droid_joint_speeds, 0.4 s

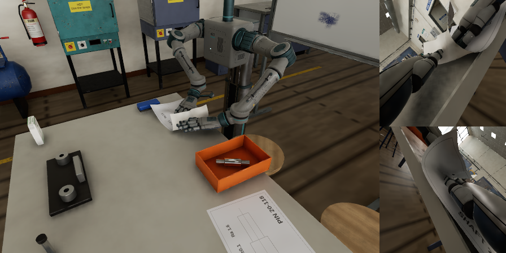R joints 92 -13 62 72 18 54 -103, 554 268 833, 34 11 -93, 78 52 35, 26, tips 50 105 74, 27 140 91, 4 151 96, -18 142 92, -40 120 81. L joints 114 72 33 79 20 -41 -94, 590 391 847, 32 -26 -91, -70 58 -41, 27, tips 55 -103 75, 27 -141 91, 4 -151 96, -17 -142 92, -40 -120 81. Torso joints 773. Camera 1102 1032 1492, -48 -65 -59, -80 60 -2

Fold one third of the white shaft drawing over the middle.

[0.00, 0.00, 0.00, 0.00, 0.00, 0.00, 0.00, 0.75, 0.000, 0.000, 0.000, 0.000, -0.001, 0.002, 0.000, 0.000, 0.000, 0.000, 0.000, 0.000, 0.000, 0.000, 0.000, 0.09, 0.05, -0.05, 0.07, -0.08, 0.03, 0.04, 0.71, 0.000, 0.000, 0.000, 0.000, 0.000, 0.000, 0.000, 0.000, 0.000, 0.000, 0.000, 0.000, 0.000, 0.000, 0.000, 0.000]
